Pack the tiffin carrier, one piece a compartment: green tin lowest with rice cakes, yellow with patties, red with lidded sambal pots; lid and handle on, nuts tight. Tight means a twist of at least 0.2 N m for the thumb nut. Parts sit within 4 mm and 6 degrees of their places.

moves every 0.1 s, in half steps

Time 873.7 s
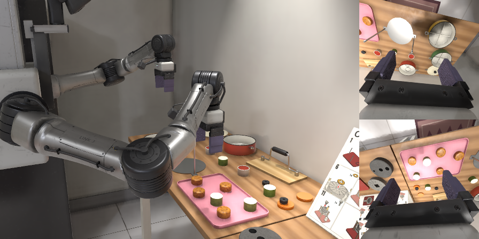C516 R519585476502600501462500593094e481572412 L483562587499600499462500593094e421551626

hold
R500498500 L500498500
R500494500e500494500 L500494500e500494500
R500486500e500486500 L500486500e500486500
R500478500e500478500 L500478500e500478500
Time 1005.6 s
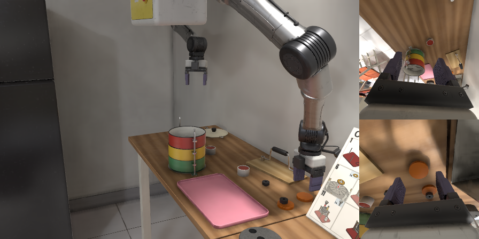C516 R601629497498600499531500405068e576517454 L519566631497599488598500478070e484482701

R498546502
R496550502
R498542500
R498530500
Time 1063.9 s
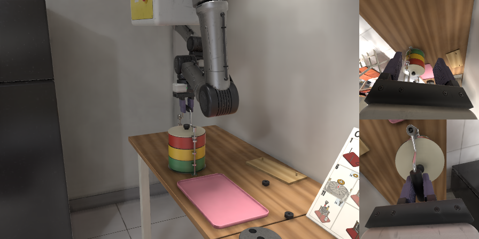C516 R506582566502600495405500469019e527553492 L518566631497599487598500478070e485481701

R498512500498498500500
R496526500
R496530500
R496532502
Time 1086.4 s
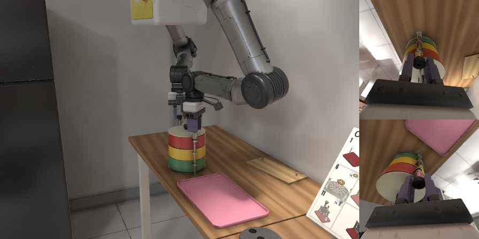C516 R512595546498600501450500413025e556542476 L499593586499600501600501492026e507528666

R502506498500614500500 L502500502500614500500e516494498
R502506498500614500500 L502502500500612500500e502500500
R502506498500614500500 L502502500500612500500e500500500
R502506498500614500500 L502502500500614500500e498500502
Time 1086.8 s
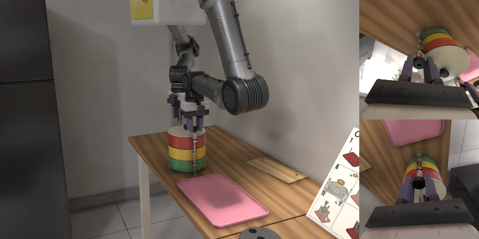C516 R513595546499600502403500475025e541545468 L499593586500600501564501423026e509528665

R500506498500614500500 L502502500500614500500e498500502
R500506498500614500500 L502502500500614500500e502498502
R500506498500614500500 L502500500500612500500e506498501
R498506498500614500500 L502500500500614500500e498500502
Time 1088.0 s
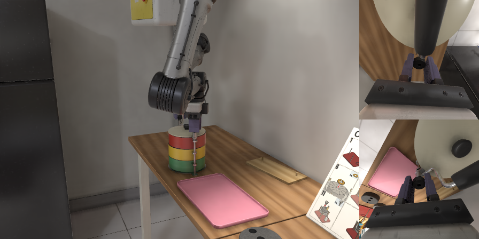C516 R513595544502600500526500597025e492542466 L497593587501600499402501482026e522523661

hold
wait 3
L500500500
hold
hold
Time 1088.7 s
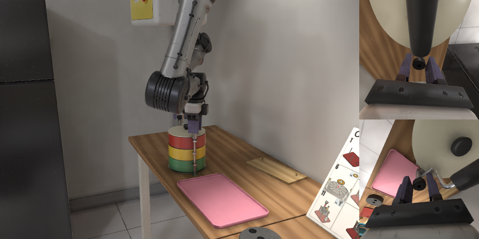C516 R513596544502600500529500596032e491542466 L498594587501600499401501486033e523523661

R500500500500480500500 L500500500500480500500
R500500500500458500500 L500500500500458500500
R500500502500428500500e570512486 L498500500500428500500e433524523
R500502502500406500500 L500500498500406500500
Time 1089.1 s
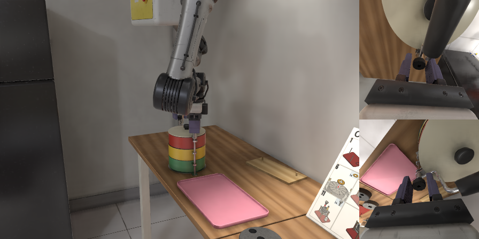C516 R513596544502600500502500600032e498543464 L497594587501600499409501459033e516525663

R500502500500392500500 L500500500500392500500
R500500500500386502500 L500502500500388500500
R500498500500384502500e602508504 L500502500500384500500
R500500500500386500500 L500500500500384498500
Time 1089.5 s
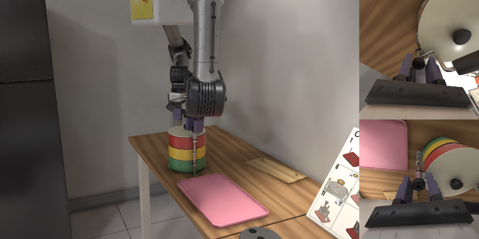C516 R513596545501600501430500571032e518545463 L498594586501600500465500406033e497531667

R500500498500386500500 L500500500500386498500
R500500500500386500500 L498500500500386500500
R502500500500384500500e592494527 L500500500500386500500
R500500500500386502500 L502500500500386500500
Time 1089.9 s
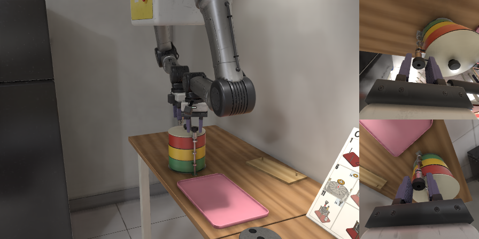C516 R513596545500600502400500497032e536545467 L498594586501600501545501411033e480536665

R500500500500386502500 L500500500500386500500
R500500500500386500500 L500500500500384500500
R500500500500386500500 L498500500500384498500
R500500502500384500500e579484551 L500500500502386498500
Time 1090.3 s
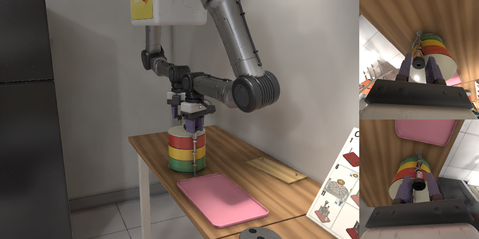C516 R512596545499600501434500425032e552543474 L499594586500600501596500472033e465538661

R500500502500384500500 L500500500502386500500
R502498500500386500500 L502500500500386500500
R500498500498386500500 L500500500500384500500
R500498500498386500500 L498500498500386500500
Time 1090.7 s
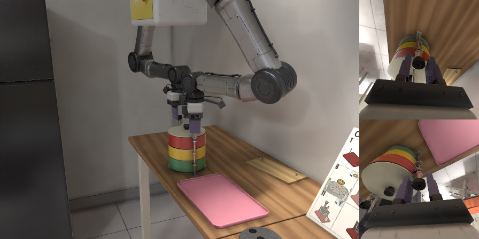C516 R511595545499600500510500400032e567539485 L500594587499600501586501551033e450540652

R500500502500386500500 L500500500500386500500
R500500500500386502500 L500500500500386498500
R500500500500384502500e544468569 L500498500500384498500
R500500500498386500500e522482539 L500498500500386500500
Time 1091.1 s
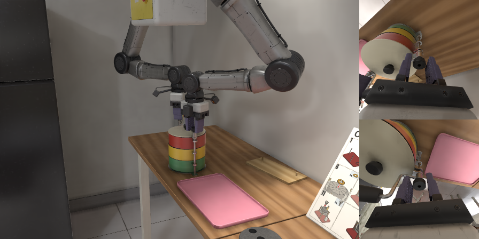C516 R511595545499600499580500439032e579532500 L499593588499600500521501598033e436540640

R500500498500386500500e506492515 L500500498500386500500
R498500498500388500500e502498500 L498500498502388500500
R500500500500398500500e500500498 L498500500502398500500
R500500502500412500500e508492517 L500500500500412500500
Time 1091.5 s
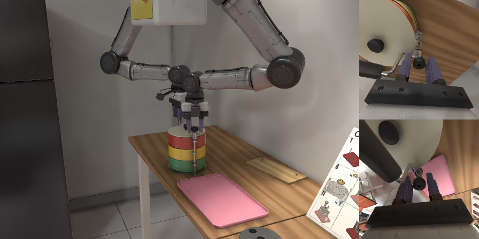C516 R512595544501600499599499513032e580531502 L498593588499600499446500584033e425539622

R500500502500434500500 L500500500500436500500
R502500502500454500500 L502500500500456500500
R502500500500478500500 L502500500500478498500
hold
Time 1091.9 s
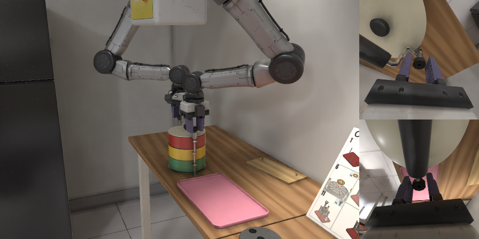C516 R512596544501600499588499547032e582528508 L498593588499600498420501560033e422537612

hold
R498500500500500500467 L500500500502500500467
hold
hold
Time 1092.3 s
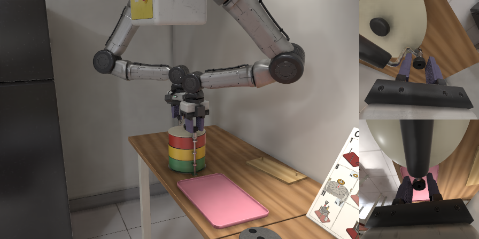C516 R512595544501600499588499547032e582528508 L498593588500600499420500560033e421537612

hold
hold
hold
hold
hold
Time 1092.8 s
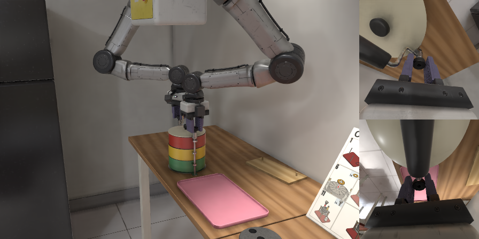C516 R512595544501600499588499547025e582528508 L498593588500600499420500560026e421537612

R500500500500520500500 L502500500498520500500
R500500500500544500500 L502500500498544500500
R500500500500572500500 L502500500500574500500
R500500500500594500500 L502500500500596500500e540514593
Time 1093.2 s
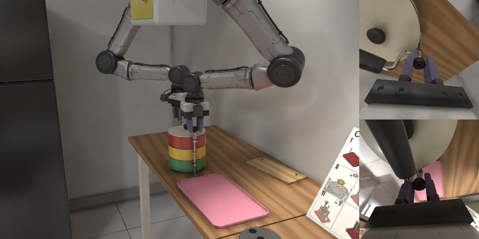C516 R512596544501600499598499521025e579531501 L498593588499600499440500580026e424538620

R500500500500610500500 L502500500500610500500
R500500500500616500500 L502500500500614500500
R500500500500616500500 L502500498500616500500
R500500500500616500500 L502500498500616500500
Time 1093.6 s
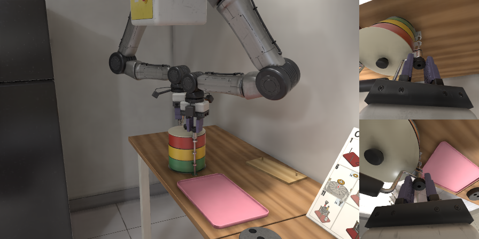C516 R512596544500600498589499454025e568538486 L499593588499600500504500600026e435540638

R500500500500616500500 L502500498500616500500
R500500500500616500500 L502500498500616500500
R498500500500616500500 L500500498500616500500
R498500500500616500500 L500500498500616500500
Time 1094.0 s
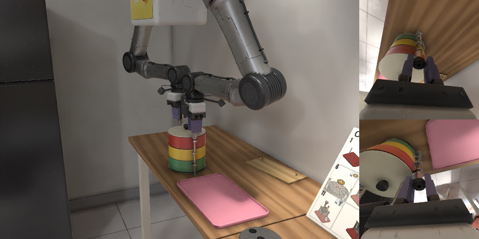C516 R512596545499600499517499401025e554542475 L499594587499600501582500558026e448540651

R498500500500616500500 L500500498500618500500
R498500500502616500500 L500500498500616500500e577492545
R498500500502616500500 L500500498500616500500
R500500500500616500500 L500500498500616500500
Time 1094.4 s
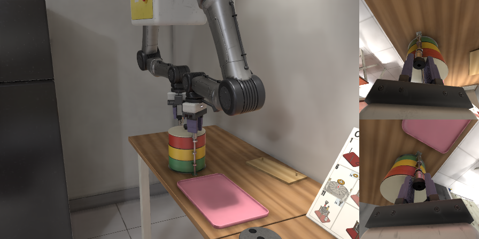C516 R512596545498600500440499420025e538545467 L499594586500600501598500479026e463538660

R500500502500616500500 L500500498500616500500
R500498502500618500500 L500500498500616500500
R500498502500616500500 L500500498500616500500
R500498500500616500500 L500498498500616500500
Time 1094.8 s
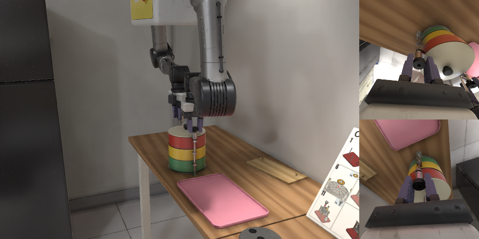C516 R513596545499600501401499490025e519545463 L499594586501600501551500414026e478536665

R500498500500616500500 L500498498500616500500
R500498502500616500500 L500500498500616500500
R500498502500614500500 L500498498500614500500
R500498502500614500500 L500498498500614500500
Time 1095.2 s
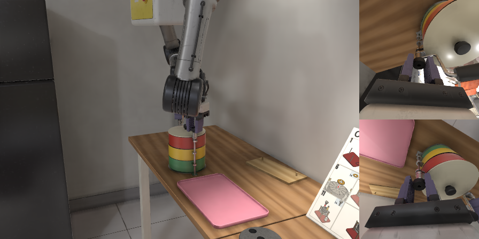C516 R513596545500600502425499566025e498543464 L498594586501600500472500404026e495532667

R502498502500614500500 L500498498500614500500
R502498502500614500500 L500498498500614500500
R502498500500604500500 L500498498500604500500
R502500500500588500500 L500498500500588500500
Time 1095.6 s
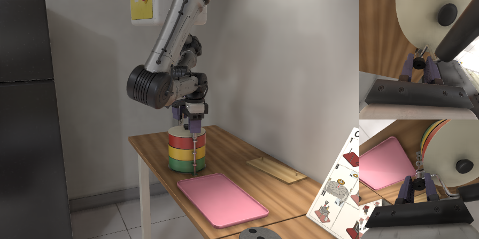C516 R513596544501600501494499600025e477538471 L497594587501600499412500453026e514526664

R500500500500564500500e446482532 L500498500500564500500
R500500500500544500515 L500498500500544500514
R500500500500524500507 L500498500500522500507
L500498500500508500500
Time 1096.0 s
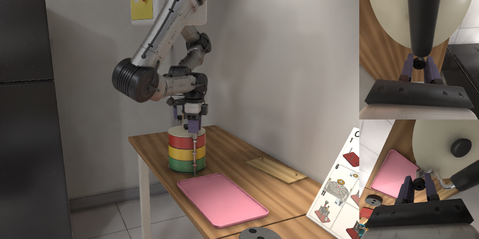C516 R513596544502600500529499596025e468535477 L497594587500600499401500485026e523523661

hold
hold
hold
hold
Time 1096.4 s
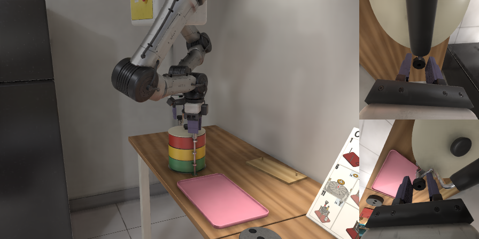C516 R513596544502600500529499596032e468535477 L497593587500600499401500486033e523523661

hold
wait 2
R500500500500480500500 L500500500500480500500
R500498500500456500500 L500500500500458500500
R500498500500428500500 L500500500500428500500
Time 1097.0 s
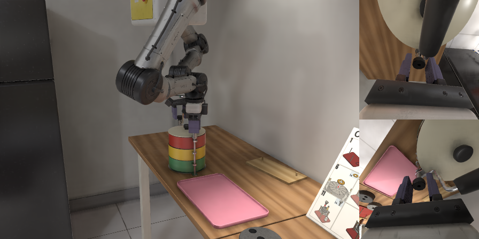C516 R513595544502600500510499600032e471536475 L497593587500600499406500467033e519524662

R500500500500406500500e590528456 L500500500500404500500
R502502500500390500500 L498500500500390500500
R502502500500386500500 L500502500500388498500
R500500500500386500500 L502502500500386498500
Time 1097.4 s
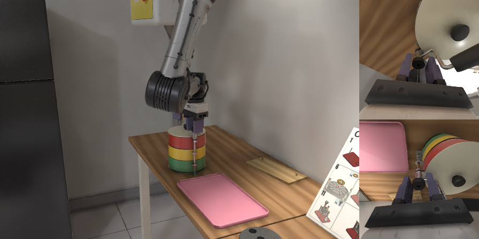C516 R513596545501600502437500578032e491542466 L498594586501600500456500410033e502530666

R500500500500386500500 L500502502500386500500
R500500498500386500500 L500500500500386500500
R500500500500386500500 L500500500500386500500
R500500500500386500500e604508504 L500500500500386500500
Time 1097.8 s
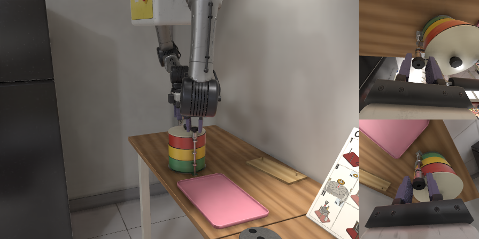C516 R513596545500600502400500508032e511545463 L498594586501600500536500407033e484534666

R500500500498384502500 L500500502502384500500
R502500498498386502500 L500500500500386500500
R500500498500386500500 L500500500500386498500
R500500500502386500500 L498500500500386500500
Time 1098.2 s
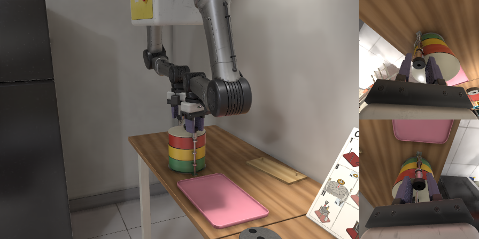C516 R512596545499600501427500432032e531545465 L499594586500600501593500462033e469538662

R500500502500386502500 L500500498500386500500
R500500500500386502500 L500500498500386500500
R498500500500384500500 L500500500502384500500
R498500500500384500500 L500500500502384500500
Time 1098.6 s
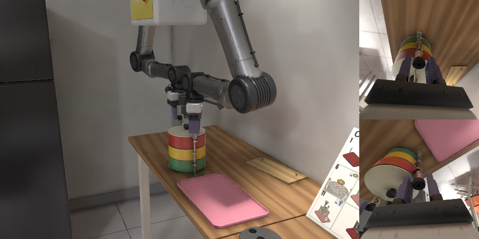C516 R511596545499600500500500400032e548544471 L500594587499600501591501542033e454540655

R500500502500386500500 L500500498500386500500
R502500500500386500500 L500500500500386498500
R500498500500386500500 L500500500500386498500
R500498500500386500500 L500500498500386500500
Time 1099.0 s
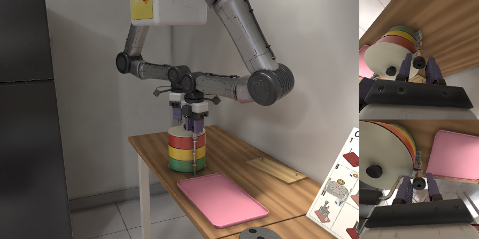C516 R511596544500600499573500432032e563540481 L499594587499600500531501595033e440540644

R500500502500386500500 L500500498500386500500
R500500500498386500500 L500500500502386500500
R500500500498388500500 L500500500500388500500
R500500502500398502500 L500500500500398500500
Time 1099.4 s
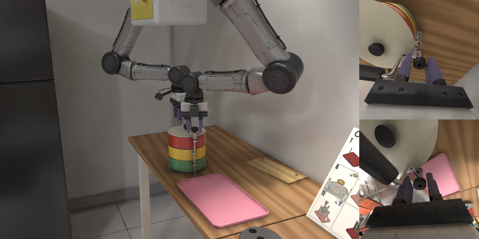C516 R511596544501600499600499505032e576534496 L499594588499600498453501588033e428539626

R502500502500412502500 L500500500500412500500
R502500500498434500500 L500500500502434500500e479490441
R500500500498456500500 L500500500502456500500
R498500500500478500500 L500500500500478498500
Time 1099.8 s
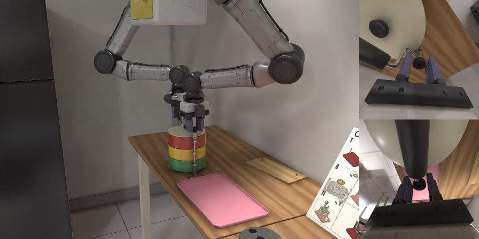C516 R512596544501600499589499546032e582529507 L498594588499600499421500561033e422537613

R500500500
L500500500500500500500
R500498502500500500467 L502500500502500500467
L502500500500500500500
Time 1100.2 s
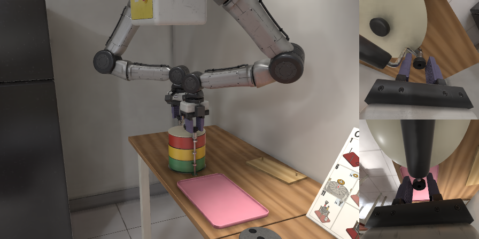C516 R512595544502600499588499547032e582528508 L498594588500600499420500560033e422537612

R500500500
hold
hold
hold
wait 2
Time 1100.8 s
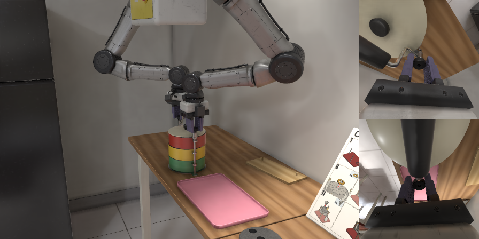C516 R512595544502600499588499547025e582528508 L498594588499600499420500560026e422537612

R500500500500520502500 L502500500500520500500
R500500500500544502500 L502500500500544500500
R500500500500574502500 L502498500500574500500
R498500500500596502500e457536421 L502498500500596500500
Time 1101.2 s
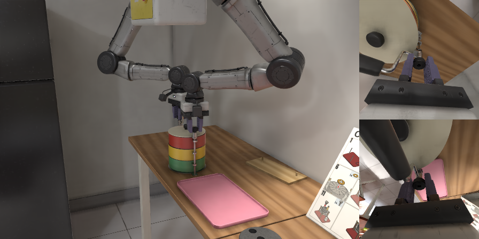C516 R512595544501600498599499511025e580531502 L498594588499600499447500585026e424538620

R498500500500608502500 L502500500500610500500
R498500500500612500500 L502500500500614500500
R498500500502614500500 L502500498500616500500
R498500500502616500500 L502500498500616500500e567504584
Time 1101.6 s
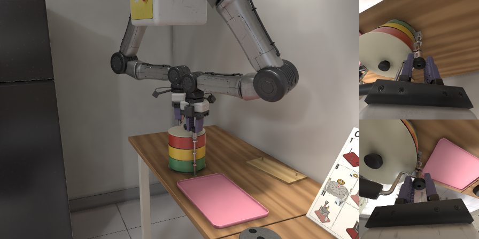C516 R511595544500600498578499437025e568538486 L499594588499600500524500597026e435540638

R498500500502616500500 L502498498500618500500
R498500500502616500500 L500498498500618500500
R498500500502616500500 L500498498500616500500
R498500500502616500500 L500498498500616500500
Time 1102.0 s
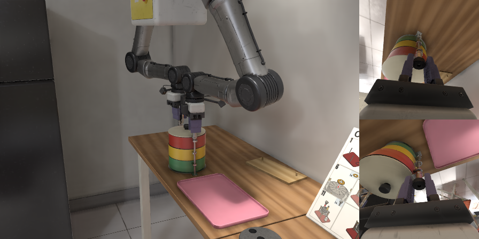C516 R512596545499600499506499400025e553543474 L500594587499600501587500549026e449540651

R498502500502616500500 L500498498500616500500
R498502500502614500500 L500498498500616500500
R498502500502614500500 L500498498500616500500
R498500502502616500500 L500498498500616500500
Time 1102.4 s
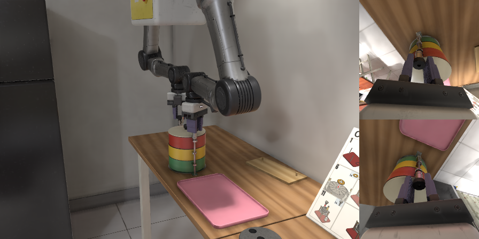C516 R512596545499600500432499427025e537545467 L499594586500600502595500469026e463539660

R500500502502616500500 L500498498500616500500
R500502502500616500500 L500498498500616500500
R500502502500616500500 L500498498500616500500
R500502502500616498500 L498498498500616500500
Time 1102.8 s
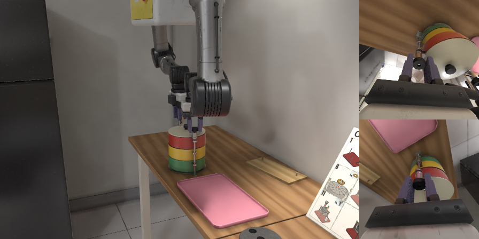C516 R513596545499600501400499501025e519545463 L499594586501600501542500409026e478536665

R500502502500616498500 L498498498500616500500
R500502502500614498500 L498498498500616500500
R500500502500614498500 L498498498500614500500
R500500502500616500500 L500498498500616500500
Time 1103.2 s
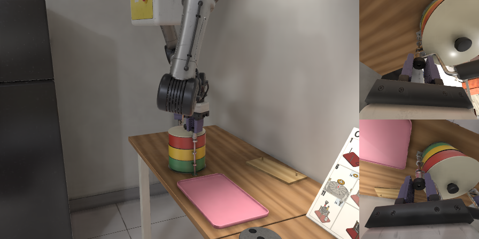C516 R513596545501600501432499573025e498543464 L498594586502600500463500407026e494532667

R500500502500616500500 L500498498500614500500
R500500502500612500500e399476537 L500498498500612500500
R500500502500602500500 L500498498500602500500
R500500502500588500500 L500498498500588500500
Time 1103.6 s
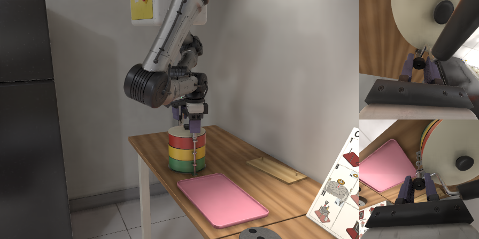C516 R513596544501600501494499600025e477538471 L497594587501600499412500452026e513526664

R502500500500566500500 L500498498500566500500
R502500500498544500515e467488524 L500498498500544500515
R502500500498524500507 L500498498500524500507
hold
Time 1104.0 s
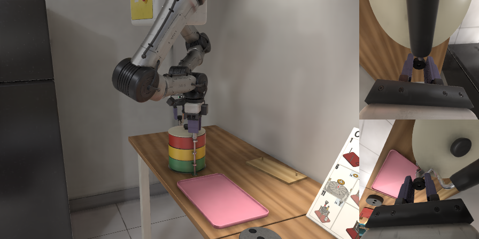C516 R513596544502600500530500595026e469535477 L497594587500600498401500486030e522523661

hold
hold
hold
hold
hold
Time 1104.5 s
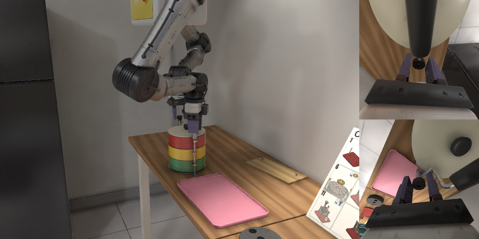C516 R513596544502600499530500596032e469535477 L498594587500600499401500486033e522523661

R500500500500480500500 L500500500500480500500
R500500500500456500500 L500500500500456500500
R500500500500428500500 L500500500500426500500
R498500502502406500500 L500500500500406500500
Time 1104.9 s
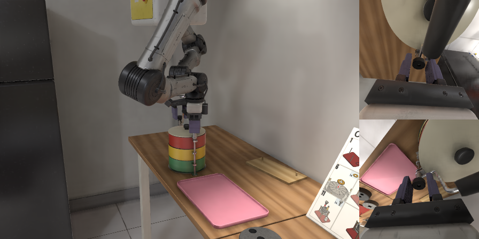C516 R513596544502600500502500600032e475538473 L498594587501600499409500459033e515525664

R498500500500392500500e604530455 L500500502500392500500
R500500500500386500500 L500500502500388500500
R502500500500384500500 L500500502500386500500
R500500500500386502500 L500500500502386500500
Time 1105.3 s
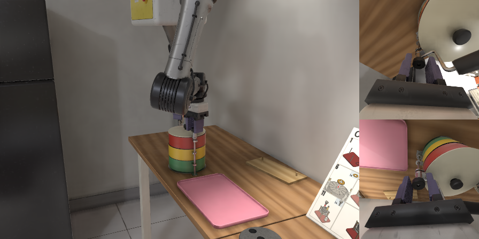C516 R513596545502600502430500571032e496543465 L498594586501600499465500406033e497531667

R500500498500386502500 L500500500502384500500
R500500500500386502500 L500500498500384498500
R502500500500386500500 L500500500500386498500
R500500500500386500500 L500502500500386500500
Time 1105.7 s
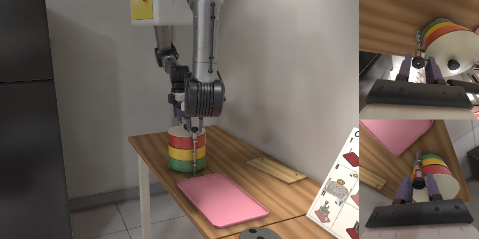C516 R513596546500600502400500497032e517545463 L499593586501600501545500411033e480536665

R500500500500386500500 L500502500500386500500
R500500500500386500500 L500500500500386500500
R500500500500386502500 L498500500500386500500
R500500500500386502500 L500500500500386500500
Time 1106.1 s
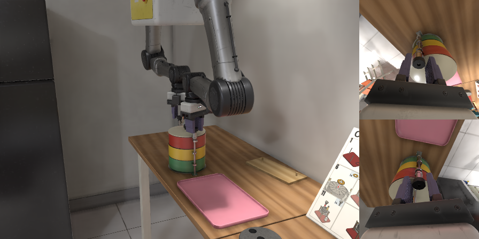C516 R512596546499600501434500425032e535545466 L499594586500600501596501472033e465538661

R502500500500384500500 L500500500502384500500
R500500500500384500500 L500500500502384500500
R500500500500386500500 L500500498500386498500
R500500500500386500500 L500500498500386498500
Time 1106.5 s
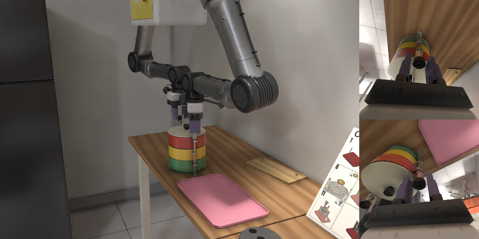C516 R511596545499600500510500400032e551543473 L500594587499600501586501551033e450540652

R500500502500386500500 L500500500500386500500
R500500502500386500500 L500500500500386500500
R500500500498386502500 L500500500500386500500
R500500500498384500500 L500500500500386500500
